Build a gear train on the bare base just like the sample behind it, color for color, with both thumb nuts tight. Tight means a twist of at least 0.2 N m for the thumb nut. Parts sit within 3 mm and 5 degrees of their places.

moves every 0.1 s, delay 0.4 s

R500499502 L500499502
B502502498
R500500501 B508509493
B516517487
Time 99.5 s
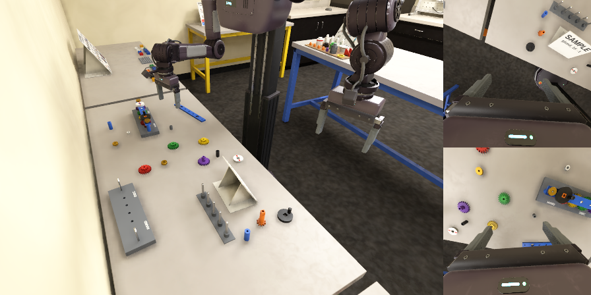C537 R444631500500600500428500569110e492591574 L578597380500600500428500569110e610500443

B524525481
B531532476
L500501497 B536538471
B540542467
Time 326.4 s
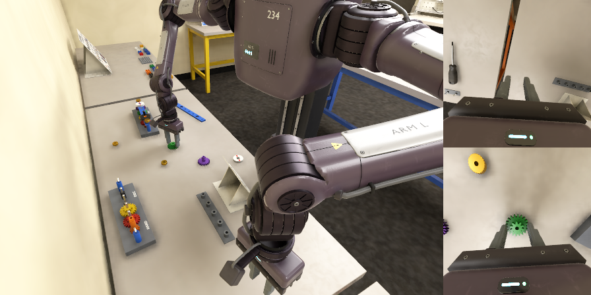C537 R445675483500600500416500554044e455544526 L520628305500600500440500580028e590536309

hold
hold
hold
hold
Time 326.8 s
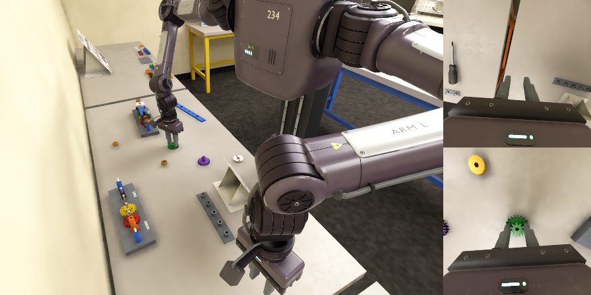C537 R445675483500600500416500554029e454544526 L520628305500600500440500580028e590536309

R500495500
R500489500
R501484500
R500480499
R498478491500499500500
R496480481500497500500
R493486471500494500500
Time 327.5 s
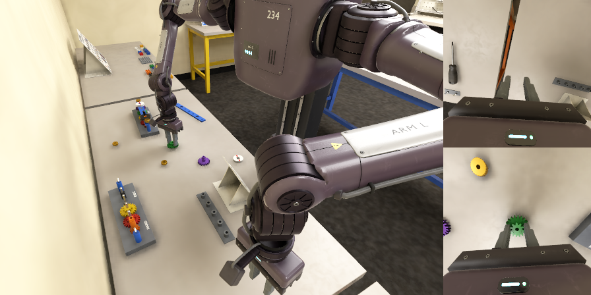C537 R445672483500600500416500554029e456541528 L520628305500600500440500580028e590536309

R490491462500492500500
R490493460501492500500e479514475
R490494460500493500500e478512472
R490493459500493500500
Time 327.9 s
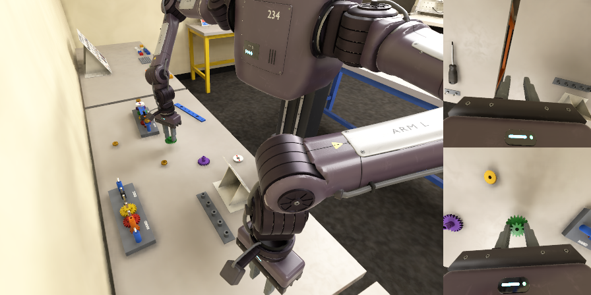C537 R443664477500600500414500551029e455540527 L520628305500600500440500580028e590536309

R491493460500492500500
R490493461500492501500
R490494462500492501500
R489493460500492500500
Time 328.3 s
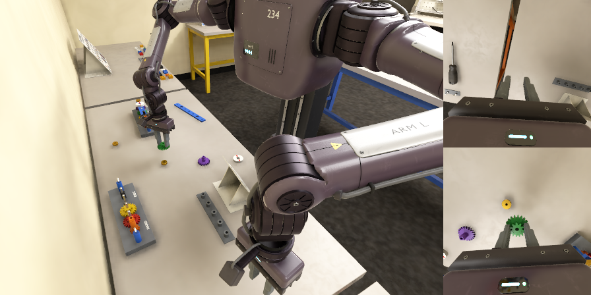C537 R438661459500600500409500541029e446546516 L520629305500600500440500580028e590537309

R489493459500492500500
R490493459500493500500
R491493460500493500500
R491492460499492500500
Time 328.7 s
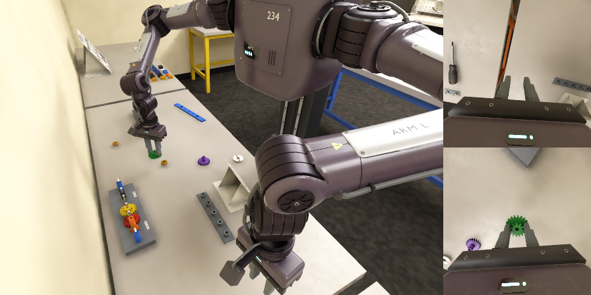C537 R433658441500600500404500529029e439550502 L520628305500600500440500580028e590536309

R490493460499492501500e493500460
R490495461500494501500
R489496461500495500500
R490499464500497500500
